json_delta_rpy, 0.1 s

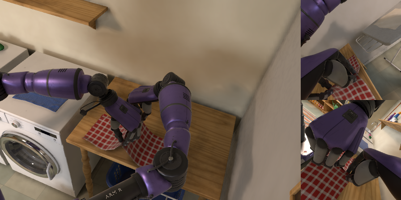R 857 -402 128, 0 0 -100, 0 100 0, 2, tips 26 65 218, 37 94 220, 7 93 220, -22 88 212, -49 92 191. L 689 -400 129, 0 0 -100, 0 100 0, 2, tips 27 -61 218, 38 -89 220, 7 -89 220, -22 -88 213, -48 -91 191. Camera -44 -713 1222, 68 19 -70, 36 -93 9

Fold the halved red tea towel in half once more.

{"right": {"position": {"x": 0.2, "y": 0.4, "z": 10.1}, "grip": 0.00}, "left": {"position": {"x": 0.1, "y": 0.0, "z": 9.8}, "grip": 0.00}}
